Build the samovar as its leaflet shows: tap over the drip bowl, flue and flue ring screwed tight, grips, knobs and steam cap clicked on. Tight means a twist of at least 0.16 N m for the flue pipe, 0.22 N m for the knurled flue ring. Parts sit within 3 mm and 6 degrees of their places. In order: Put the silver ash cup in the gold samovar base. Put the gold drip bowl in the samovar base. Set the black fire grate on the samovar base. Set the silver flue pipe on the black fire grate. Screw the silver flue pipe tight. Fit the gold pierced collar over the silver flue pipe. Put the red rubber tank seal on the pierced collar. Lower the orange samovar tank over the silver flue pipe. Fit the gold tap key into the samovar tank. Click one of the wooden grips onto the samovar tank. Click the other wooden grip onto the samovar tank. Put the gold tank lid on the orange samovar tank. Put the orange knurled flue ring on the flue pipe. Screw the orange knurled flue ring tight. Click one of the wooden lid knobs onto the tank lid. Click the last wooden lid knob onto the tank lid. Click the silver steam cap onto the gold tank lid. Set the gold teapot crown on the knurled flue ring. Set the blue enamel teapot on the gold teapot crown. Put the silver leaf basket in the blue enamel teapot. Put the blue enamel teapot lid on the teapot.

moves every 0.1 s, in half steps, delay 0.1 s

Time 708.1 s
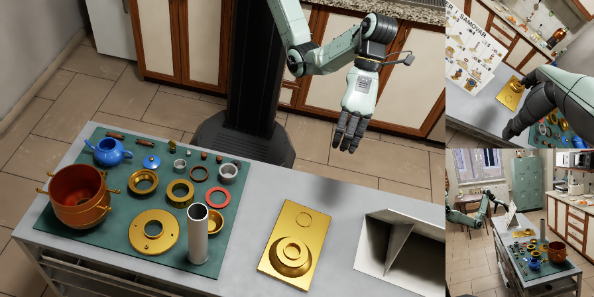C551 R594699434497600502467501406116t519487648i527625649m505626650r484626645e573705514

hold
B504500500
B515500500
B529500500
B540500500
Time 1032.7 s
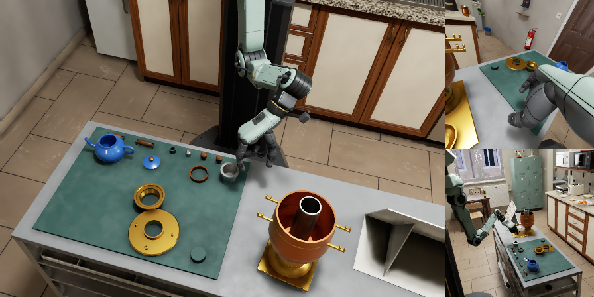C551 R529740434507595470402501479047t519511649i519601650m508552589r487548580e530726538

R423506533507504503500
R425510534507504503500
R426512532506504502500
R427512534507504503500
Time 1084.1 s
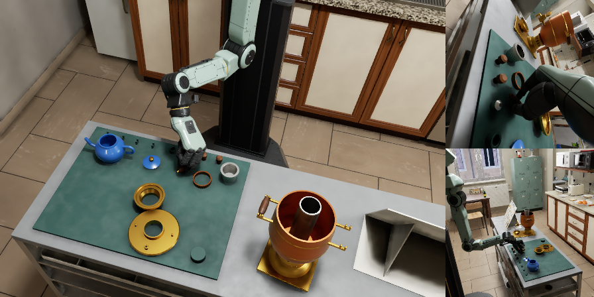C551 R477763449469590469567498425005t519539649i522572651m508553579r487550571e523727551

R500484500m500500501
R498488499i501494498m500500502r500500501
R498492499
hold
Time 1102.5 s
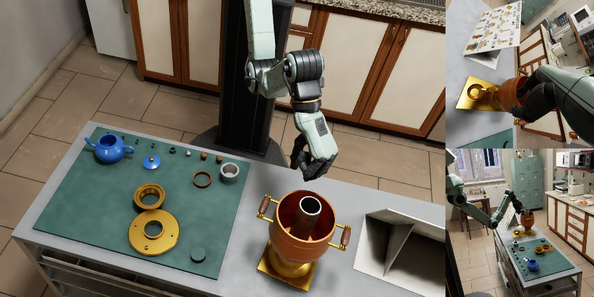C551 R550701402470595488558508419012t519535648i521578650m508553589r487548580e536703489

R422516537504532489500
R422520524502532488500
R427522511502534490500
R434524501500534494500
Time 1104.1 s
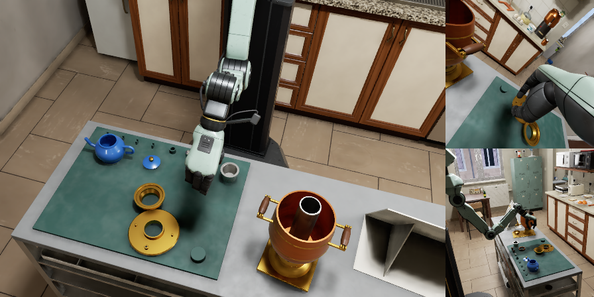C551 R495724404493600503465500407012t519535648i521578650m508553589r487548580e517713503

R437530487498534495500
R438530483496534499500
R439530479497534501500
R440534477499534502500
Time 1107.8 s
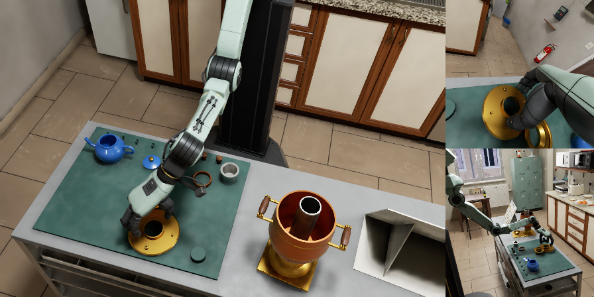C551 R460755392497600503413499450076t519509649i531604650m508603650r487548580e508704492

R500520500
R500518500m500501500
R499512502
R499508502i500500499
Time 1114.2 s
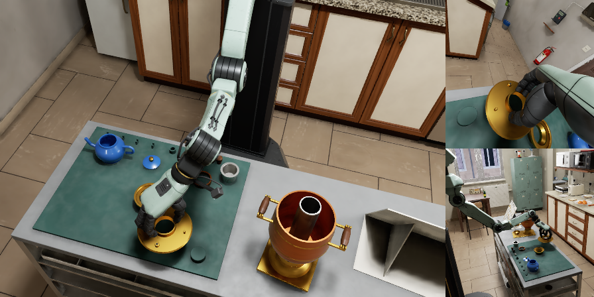C551 R471742385497600502412498452051t520520649i531590650m508589650r487551567e512699486

R542452497501502498500
R544452495503502499500
R544452495502502501500
R545454494500502500500
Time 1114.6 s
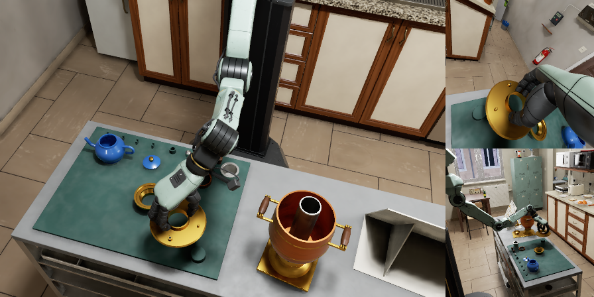C551 R480732384497600502412499453051t520520649i531590650m508589650r487551567e516698484

R545454494500502500500
R543450493500502500500
R546450492501502498500
R545452494503502499500
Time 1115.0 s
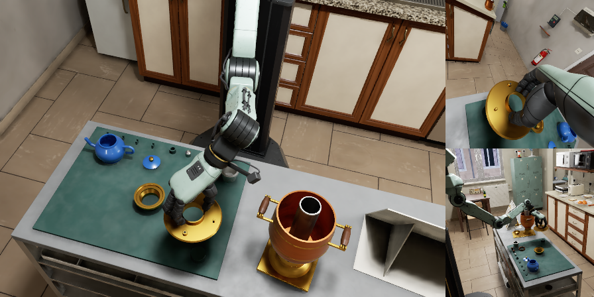C551 R490721382497600502411498455051t520520649i531590650m508589650r487551567e521695480

R547452494502502501500
R546452496500502500500
R546452498500502500500
R543452499500502500500
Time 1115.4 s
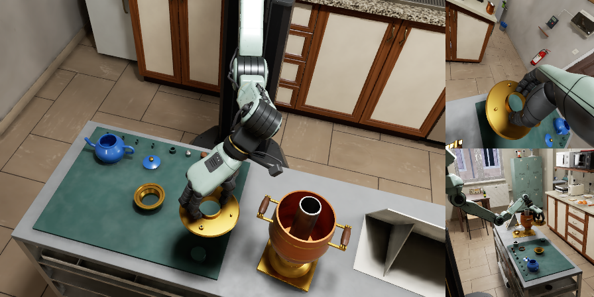C551 R501711381497600503410498456051t520520649i531590650m508589650r487551567e526690476

R544450497500502500500
R544450495501502498500
R546450496501502498500
R546452498500502500500
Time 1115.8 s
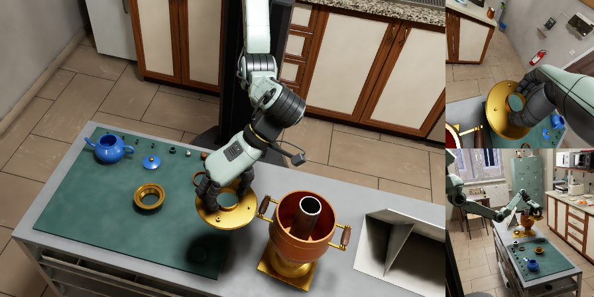C551 R512699380498600502409499458051t520520649i531590650m508589650r487551567e533683471

R546452498500502500500
R549460495502502501500
R550468491500504500500
R556480489
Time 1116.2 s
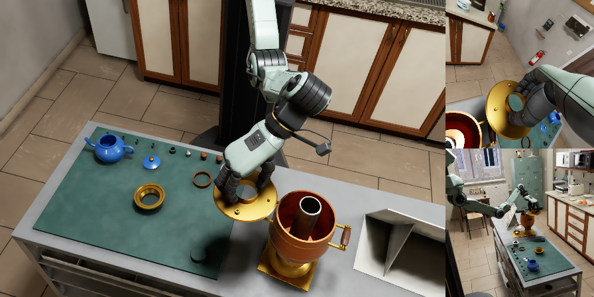C551 R521691379497600503409498459051t520520649i531590650m508589650r487551567e537678468

R562492489
R565496492500502500500
R563498496
R561498497500502500500
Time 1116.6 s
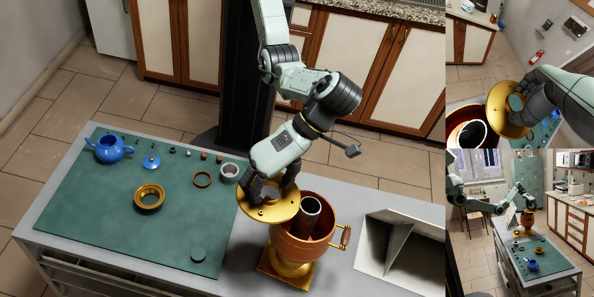C551 R536688377497600503408498462051t520520649i531590650m508589650r487551567e547671466

R561500497501502498500
R558498494499502497500
R552498494498502499500
R543502495
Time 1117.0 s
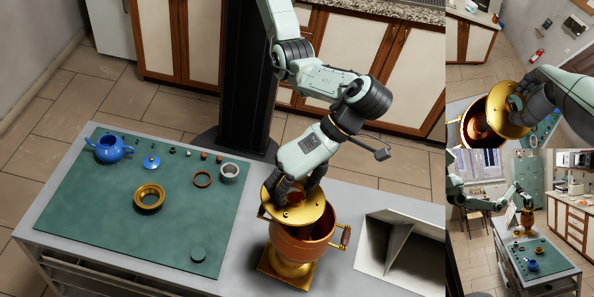C551 R548689376498600503407499463051t520520649i531590650m508589650r487551567e552667466

R534506496
R525510497
R519508496
R507508498
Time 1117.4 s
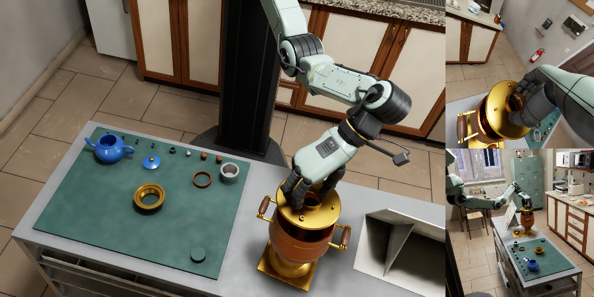C551 R557691374497600502407498463051t520520649i531590650m508589650r487551567e557663465

R499508502
R497506501
hold
hold
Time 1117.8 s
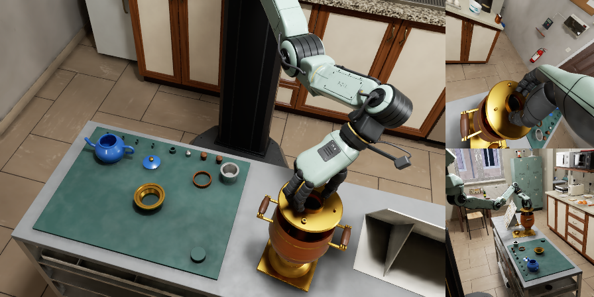C551 R557692374498600502407499463051t520520649i531590650m508589650r487551567e557664466

R500498500
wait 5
R502498501502500501500
R502500501
R502502501
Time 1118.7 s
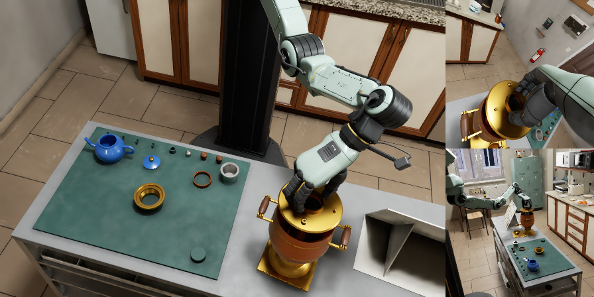C551 R557692374497600503407499463051t520520649i531590650m508589650r487551567e557663465

hold
hold
R499500502
hold
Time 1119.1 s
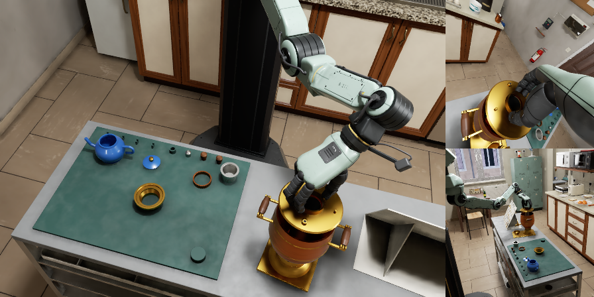C551 R558693374497600503407499463051t520520649i531590650m508589650r487551567e557664466

R500498500
hold
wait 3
R502500501
R502502501
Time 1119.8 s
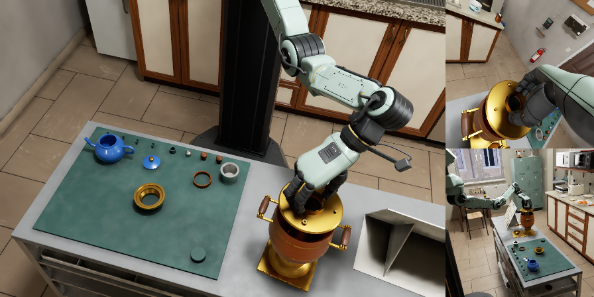C551 R558693374497600503407499463051t520520649i531590650m508589650r487551567e557664466

R499502502
R499504502
R500504500
R500504500501500498500
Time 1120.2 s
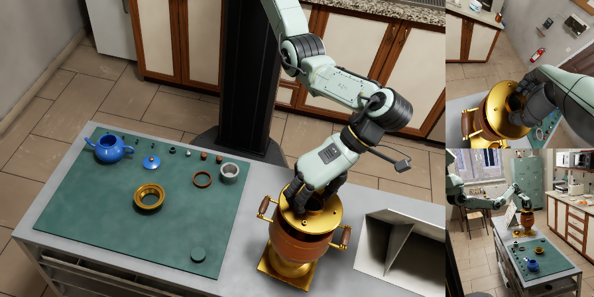C551 R558695374497600503407499463051t520520649i531590650m508589650r487551567e557664466

R502504501
R500504500
R500502500
R499500502
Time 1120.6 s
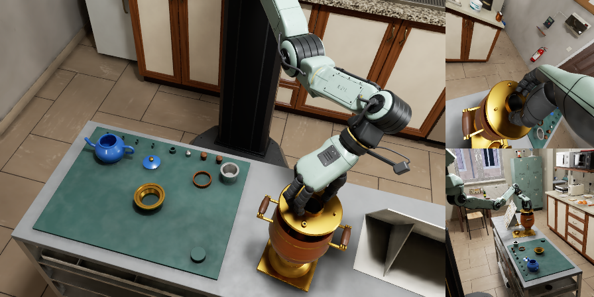C551 R558696374498600504407499463051t520520649i531590650m508589650r487551567e557664466

R499500502
hold
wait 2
R499500502
R499504502
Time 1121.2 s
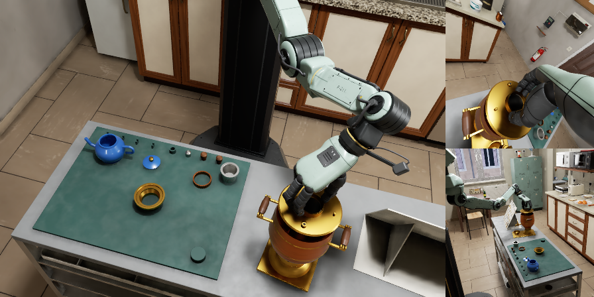C551 R558696374498600504407500463051t520520649i531590650m508589650r487551567e557665466

R499506502
R500508500
R500510500
R502510501
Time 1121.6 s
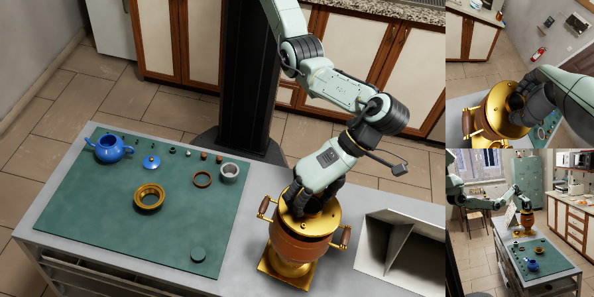C551 R558698374498600503407500463051t520520649i531590650m508589650r487551567e557665466

R502508501
R500508500
R500510500
R499510502
